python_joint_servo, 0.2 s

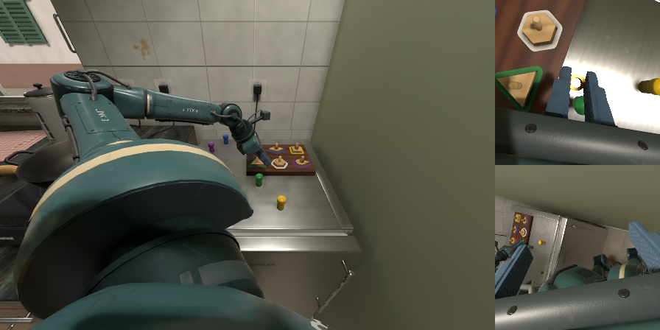R joints 31 132 44 96 -27 99 -126, 187 -237 580, 60 31 -74, -2 -92 -40, 110. L joints 58 109 -74 113 -70 40 -27, 381 480 94, 53 -22 -82, -38 -93 0, 16. Torso joints 378. Base. Head 60 38. Camera 72 75 469, 39 68 -62, 87 -50 0
right.servo_j([0.534, 2.299, 0.773, 1.684, -0.479, 1.720, -2.192])
right.gripper.move(0.110)
left.servo_j([1.006, 1.901, -1.288, 1.966, -1.228, 0.699, -0.468])
left.gripper.move(0.016)
torso.move(0.378)
base.move(0.000, 0.000, 0.000)
head.move(1.048, 0.664)

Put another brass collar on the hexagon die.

left.servo_j([0.951, 1.782, -1.186, 1.859, -1.400, 0.708, -0.202])
left.gripper.move(0.000)
